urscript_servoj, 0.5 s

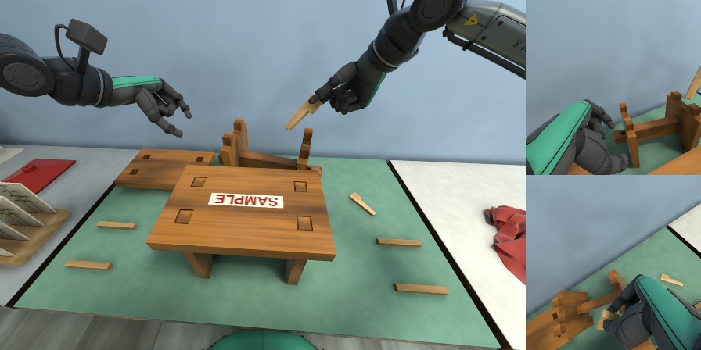R joints 98 55 -72 105 -94 78 -59, 545 -123 1156, 16 79 -60, 57 -56 -59, 2, tips 15 32 124, 16 53 126, 7 45 63, -10 42 56, -22 42 51. L joints 92 77 -73 121 85 -48 48, 501 178 1128, 12 -49 -87, -98 11 -19, 29, tips 15 -16 125, 15 -77 125, 6 -43 74, -10 -40 66, -22 -39 60. Torso joints 275. Base. Head 0 39. Camera 126 0 1332, 71 0 -70, 0 -100 0
servoj([1.7183, 0.9578, -1.2566, 1.8279, -1.6364, 1.3557, -1.0296]) # right
rq_move(250) # right
set_thumb([0.015, 0.032, 0.124]) # right
set_index([0.016, 0.053, 0.126]) # right
set_middle([0.007, 0.045, 0.063]) # right
set_ring([-0.010, 0.042, 0.056]) # right
set_little([-0.022, 0.042, 0.051]) # right
servoj([1.5994, 1.3480, -1.2686, 2.1094, 1.4838, -0.8429, 0.8406]) # left
rq_move(177) # left
set_thumb([0.015, -0.016, 0.125]) # left
set_index([0.015, -0.077, 0.125]) # left
set_middle([0.006, -0.043, 0.074]) # left
set_ring([-0.010, -0.040, 0.066]) # left
set_little([-0.022, -0.039, 0.060]) # left
set_torso([0.275])
set_base([0.000, 0.000, 0.0000])
set_head([0.0005, 0.6819])

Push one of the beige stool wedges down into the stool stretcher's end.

servoj([1.6962, 1.0542, -1.2794, 1.7609, -1.7380, 1.3173, -1.6910]) # right
rq_move(255) # right
set_thumb([0.018, 0.061, 0.113]) # right
set_index([0.023, 0.024, 0.111]) # right
set_middle([0.007, 0.044, 0.063]) # right
set_ring([-0.010, 0.041, 0.057]) # right
set_little([-0.021, 0.041, 0.051]) # right
servoj([1.6305, 1.3836, -1.2629, 2.2670, 1.1980, -0.9746, 1.0631]) # left
rq_move(176) # left
set_thumb([0.015, -0.017, 0.124]) # left
set_index([0.015, -0.078, 0.125]) # left
set_little([-0.021, -0.038, 0.059]) # left
